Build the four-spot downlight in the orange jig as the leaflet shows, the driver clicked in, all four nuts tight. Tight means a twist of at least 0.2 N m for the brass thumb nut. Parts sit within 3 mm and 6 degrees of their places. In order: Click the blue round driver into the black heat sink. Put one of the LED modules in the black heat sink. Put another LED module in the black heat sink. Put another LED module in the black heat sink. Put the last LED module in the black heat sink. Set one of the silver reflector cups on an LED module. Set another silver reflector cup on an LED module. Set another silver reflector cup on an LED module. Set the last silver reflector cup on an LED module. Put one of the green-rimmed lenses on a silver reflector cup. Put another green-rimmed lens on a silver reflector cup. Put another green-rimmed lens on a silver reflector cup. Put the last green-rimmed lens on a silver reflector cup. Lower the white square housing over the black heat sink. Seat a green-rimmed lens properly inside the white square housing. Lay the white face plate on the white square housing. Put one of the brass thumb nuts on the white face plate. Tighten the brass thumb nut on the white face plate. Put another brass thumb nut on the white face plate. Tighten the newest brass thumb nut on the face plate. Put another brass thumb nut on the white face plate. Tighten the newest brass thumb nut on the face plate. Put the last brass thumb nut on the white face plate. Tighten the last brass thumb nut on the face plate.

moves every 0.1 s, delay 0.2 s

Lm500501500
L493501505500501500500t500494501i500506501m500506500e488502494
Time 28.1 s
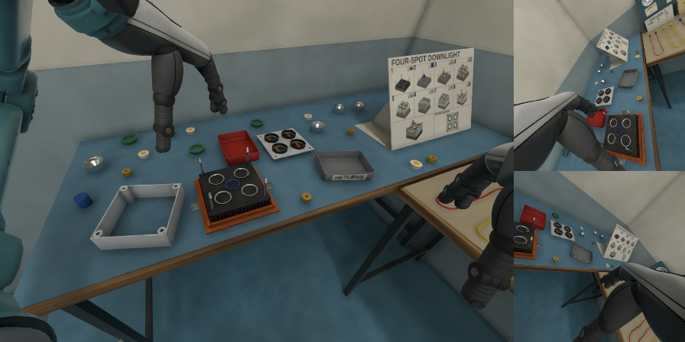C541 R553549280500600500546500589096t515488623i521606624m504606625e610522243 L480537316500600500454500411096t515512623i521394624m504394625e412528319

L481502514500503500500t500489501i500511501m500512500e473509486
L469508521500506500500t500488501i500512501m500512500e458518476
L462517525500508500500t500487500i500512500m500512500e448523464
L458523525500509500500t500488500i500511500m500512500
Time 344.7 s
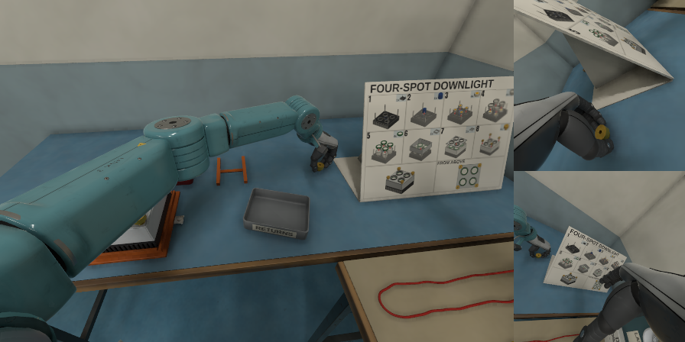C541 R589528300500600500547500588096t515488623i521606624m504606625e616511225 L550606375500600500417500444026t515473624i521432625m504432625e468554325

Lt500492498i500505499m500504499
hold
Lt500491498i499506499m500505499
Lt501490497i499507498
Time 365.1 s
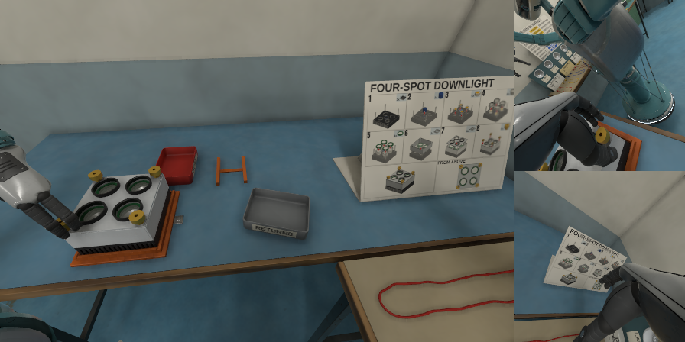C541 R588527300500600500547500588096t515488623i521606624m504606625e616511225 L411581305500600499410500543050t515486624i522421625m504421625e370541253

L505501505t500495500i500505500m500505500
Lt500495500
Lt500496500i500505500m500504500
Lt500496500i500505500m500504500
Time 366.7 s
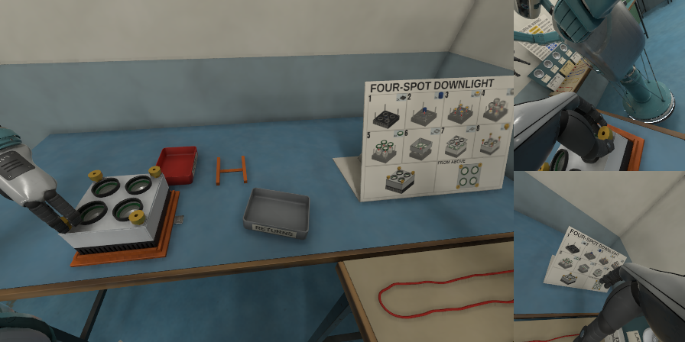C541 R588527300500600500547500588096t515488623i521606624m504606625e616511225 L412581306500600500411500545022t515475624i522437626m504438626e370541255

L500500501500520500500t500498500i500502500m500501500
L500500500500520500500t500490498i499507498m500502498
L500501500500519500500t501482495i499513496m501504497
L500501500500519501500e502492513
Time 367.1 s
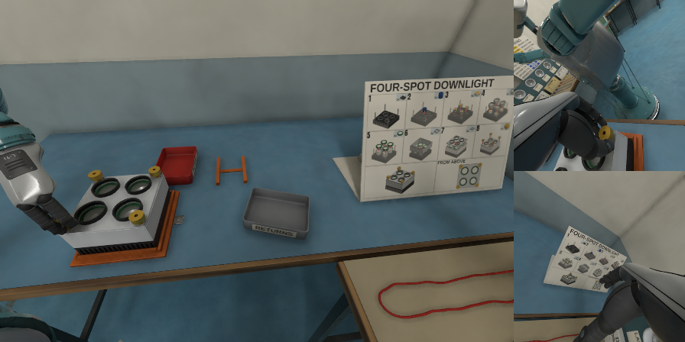C541 R588527300500600500547500588096t515488623i521606624m504606625e616511225 L413581307500600500427500568019t516474624i522437626m504442626e371541262

L500500500500520500500t501484496i499513496e503488514
L500500499500520500500m500505498e503488512
L499500500500520500500e503488511
L500500500500520500500e504489512
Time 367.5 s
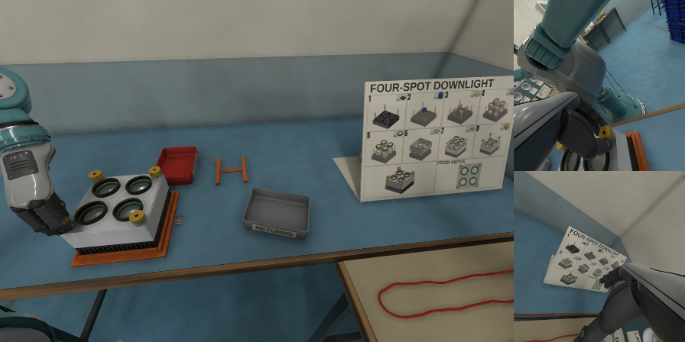C541 R588528300500600500547500588096t515488623i521606624m504606625e616511225 L413582307500600500449500586016t515471624i521438626m504443625e372538268

L500500500500520500500e504490511
L500500500500520500500e504491511
L500500500500519500500e504491510
L500500500500519500500m500504499e504492509
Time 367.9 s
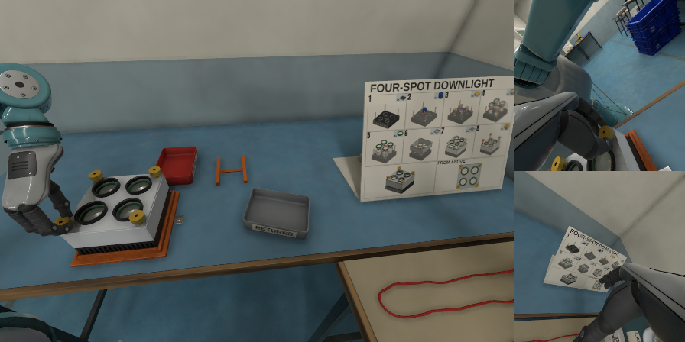C541 R588528300500600500547500588096t515488623i521606624m504606625e616511225 L413581306500600500476500597016t515471624i521438626m504443625e373533272

L500499500500520500500e504491508
L500499500500520500500
L500500500500519500500e503495507
L500500500500512500500i500514495
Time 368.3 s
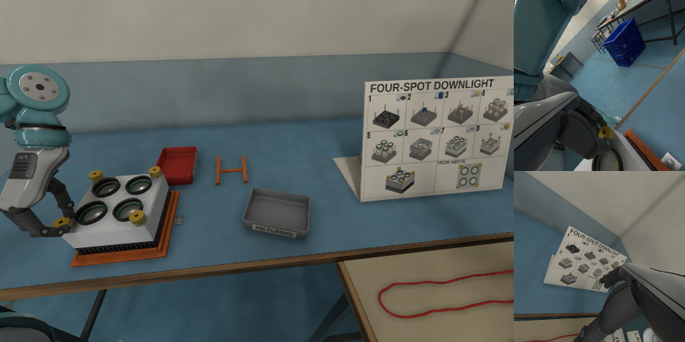C541 R588528300500600500547500588096t515488623i521606624m504606625e616511225 L413581306500600500505500600016t515471624i521437626m504443625e375530276

hold
hold
hold
Lt501492498i499507498m500502499
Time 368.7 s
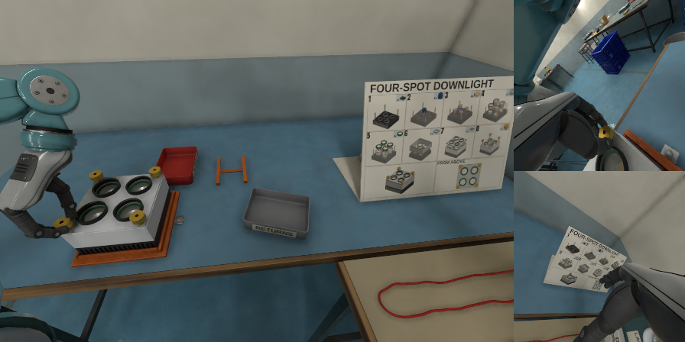C541 R588528300500600500547500588096t515488623i521606624m504606625e616511225 L413582306500600499519501598016t515471624i522438626m504443625e376529278

Lt501500500i499500500m500499500e501496500
Lt500501500i500499500
Lt500502500i500499500m500498500
Lt500502500i500498500m500498500
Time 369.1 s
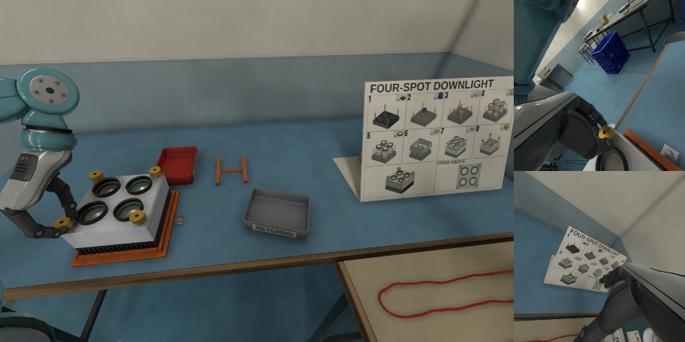C541 R589528300500600500547500588096t515488623i521606624m504606625e616511225 L413582306500600500519500598018t515473624i522436626m504442625e376528278

Lt500503500i500498500m500497500
Lt500507500i500491499m500488500
Lt500510500i500489499m500485500
Lt500507500i500492499
Lt500502500
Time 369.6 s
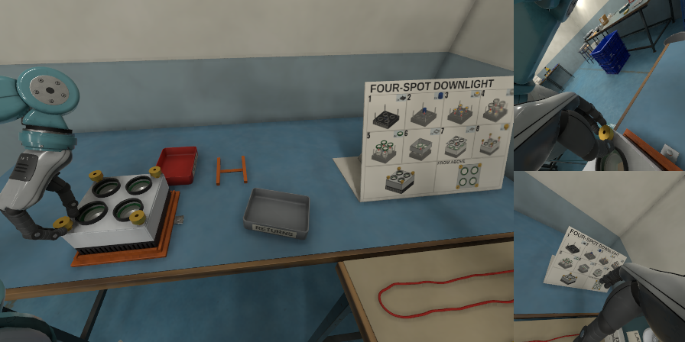C541 R589528300500600500547500588096t515488623i521606624m504606625e616511225 L413581306500600500519500598030t515478624i522430626m503434625e376528278

hold
Li499500500
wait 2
L500499500
hold
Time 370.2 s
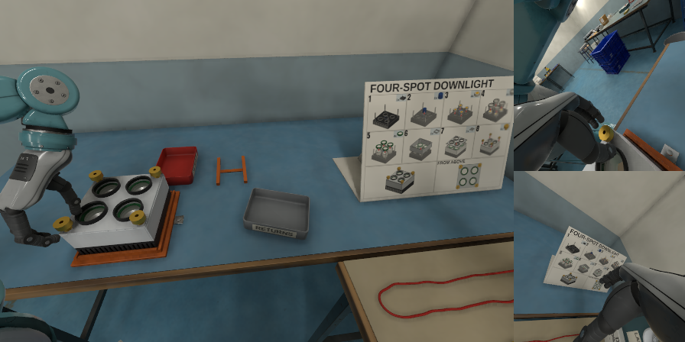C541 R588528300500600500547500588096t515488623i521606624m504606625e616511225 L413581306500600500519500598042t515482624i521425625m503425625e376528278

hold
hold
L500500500500496500500
L500499500500488500500
L500499500500482500500
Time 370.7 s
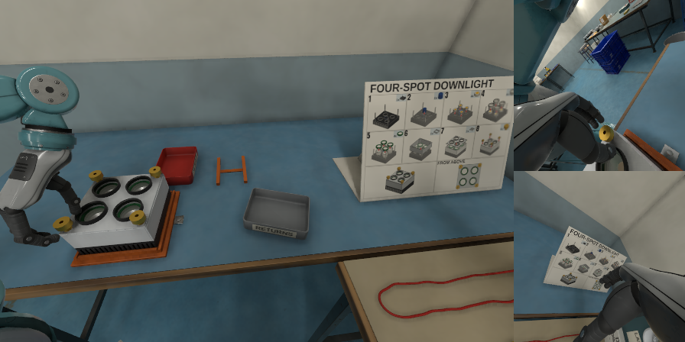C541 R588528300500600500547500588096t515488623i521606624m504606625e616511225 L413581306500600500519500598042t515482624i521425625m503425625e376528278

L500500500500480500500
L499500500500480500500
L499500501500480500500
L500499501500480500500
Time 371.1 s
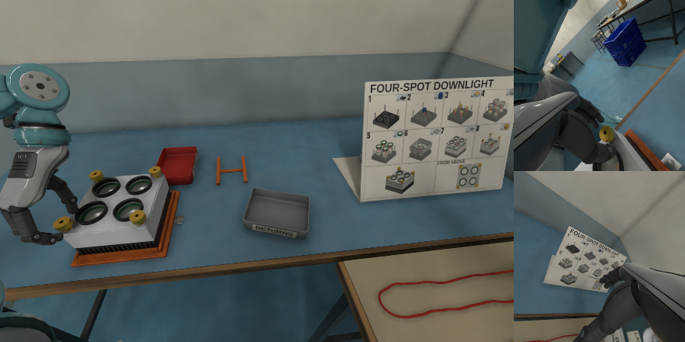C541 R588528300500600500547500588096t515488623i521606624m504606625e616511225 L413581306500600500496500600042t515482624i521425625m504425625e376526276

L500500500500481500500
L499500500501481500500
L499500500501480500500
L499499500500480500500
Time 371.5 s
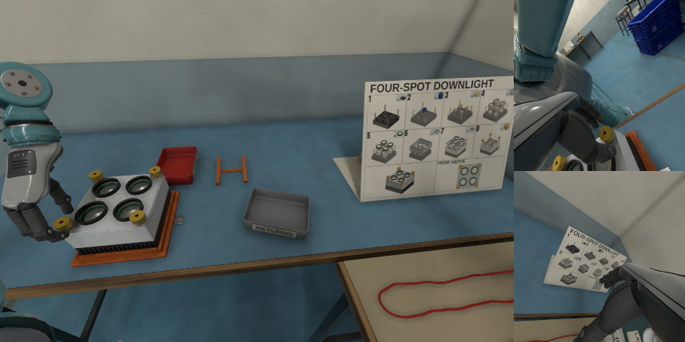C541 R588528300500600500547500588096t515488623i521606624m504606625e616511225 L413581307500600499468500595042t515482624i521425625m504425625e375523272

L500500500500480500500
L500500500500481500500
L500500500500481500500
L499500500500480500500
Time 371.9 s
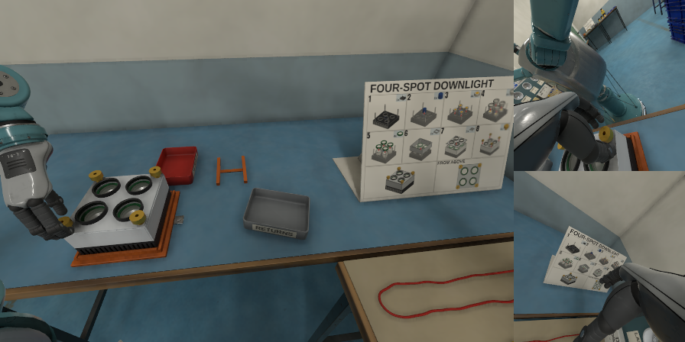C541 R589528300500600500547500588096t515488623i521606624m504606625e616511225 L412581307500600500442500581042t515482624i521425625m504425625e375519266

L500500500500480500500
L500500500500480500500
L500500501500480500500
L499500500500485499500
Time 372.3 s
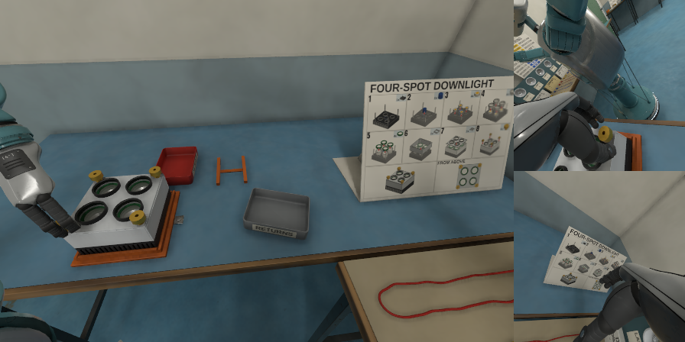C541 R588528300500600500547500588096t515488623i521606624m504606625e616511225 L412581307499600500421500561042t515482624i521425625m504425625e375516260

L499500500501493499500
L500501500
hold
hold
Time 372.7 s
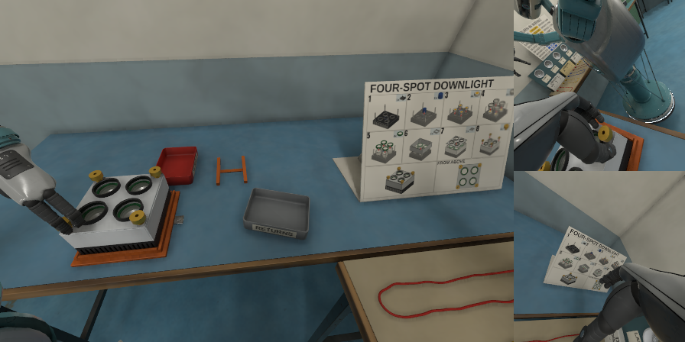C541 R588528300500600500547500588096t515488623i521606624m504606625e616511225 L412581307500600500410500543042t515482624i521425625m504425625e375515255

hold
Lt500495500i500504500m501505500
hold
Lt500495500i500504500m500505500
L500501500t500496500i500504500m500505500
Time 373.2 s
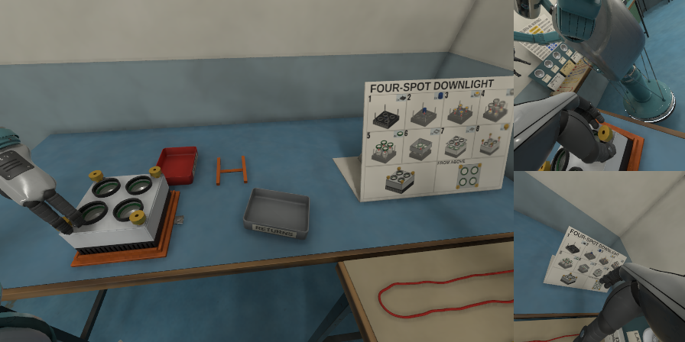C541 R588528300500600500547500588096t515488623i521606624m504606625e616511225 L412581307500600500410500543035t515478624i521428625m504429625e375515255

Lt500496500i500504500m500505500
Lt500496500i500504500m500505500
Lt500496500i500504500m500505500
Lt500496500i500504500m500505500
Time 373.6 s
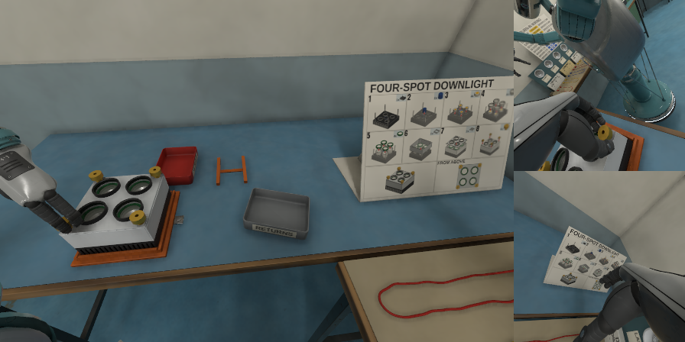C541 R588528300500600500547500588096t515488623i521606624m504606625e616511225 L412582307500600500410500543025t515474624i521432625m504435625e375515255

Lt500495500i500504500m500505500
L500500500499501501500t500496499i500501500m500502499
L500500500499508501500t501488496i500506498m500504498
L500500501500515500500t502479493i500512496m500506497
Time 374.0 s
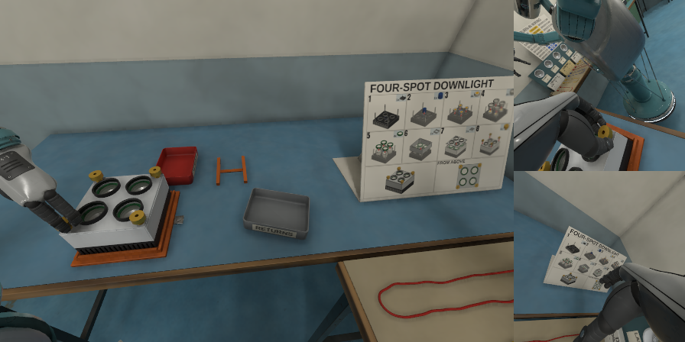C541 R588528300500600500547500588096t515488623i521606624m504606625e616511225 L412581307500600500410500544020t515471625i521435625m504438626e375515256

L500499500500519500500t502478492i500513496m500507497
L501499500500520500500t500481494m501508497
L501499500500520500500t499485495i499510497m501507497
L501499499500520500500t499483495i499511497
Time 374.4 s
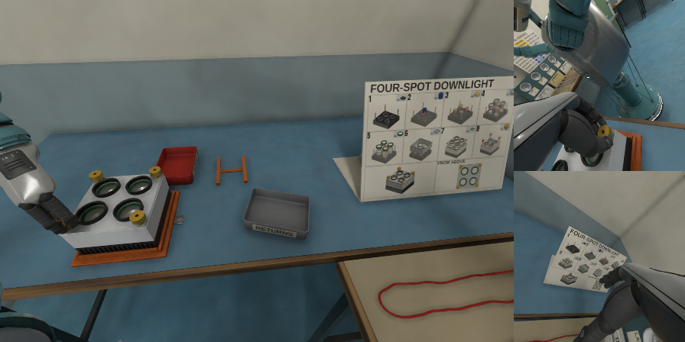C541 R588528300500600500547500588096t515488623i521606624m504606625e616511225 L412582307500600500424500565017t517469624i522436625m504438625e375518261

L501499499500520500500t500480493i499512496m500507497
L501499499500520500500t499485495i499509497m500506498
L501499499500520500500t499482494i499510497
L500499500500520500500t499480493i499511496m501507497
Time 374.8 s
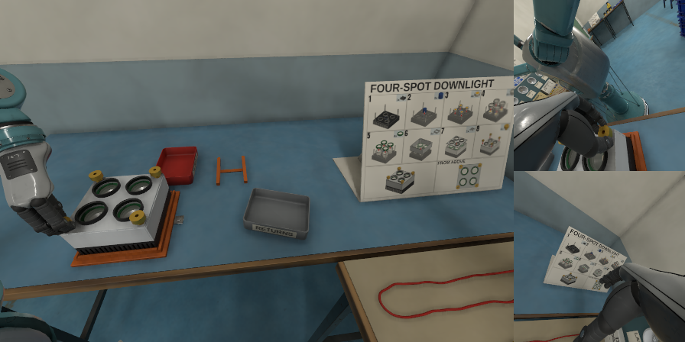C541 R588528300500600500547500588096t515488623i521606624m504606625e616511225 L412581307500600500443500582017t517470624i521437625m504439625e375520266

L500499500500520500500t499477492i499513496
L501499499500520500500
L500499499500520500500e503501511
L500499500500520500500e505495511
